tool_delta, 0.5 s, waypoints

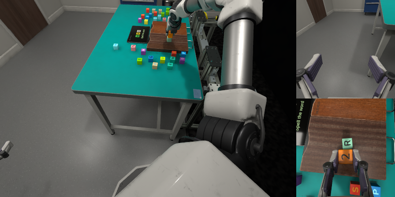R 143 427 822, 0 80 60, 100 -1 1, 29. L -559 478 134, -23 29 93, 97 10 21, 96. Camera 533, 0 81 58, 100 0 0

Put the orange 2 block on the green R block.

R506506505500500502490 L500500500500500500500
